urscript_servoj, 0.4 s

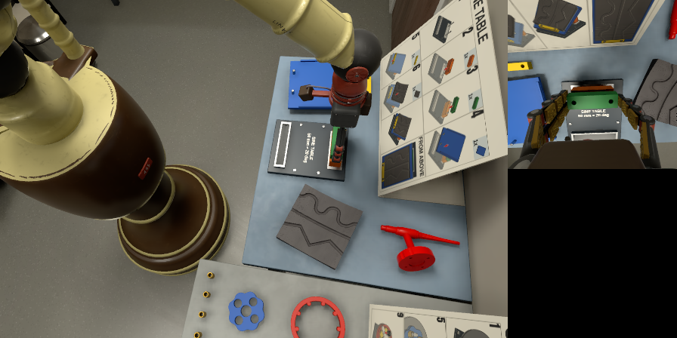R joints -17 37 24 73 0 45 6, 684 201 77, 0 0 -100, 19 -98 0, 95. Torso joints 260. Camera 719 -203 793, -26 34 -91, 93 35 -13
servoj([-0.2978, 0.6525, 0.4252, 1.2668, -0.0001, 0.7914, 0.1092])
rq_move(71)
set_torso([0.260])

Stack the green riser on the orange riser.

servoj([-0.2971, 0.6590, 0.4291, 1.2651, 0.0005, 0.7818, 0.1082])
rq_move(92)
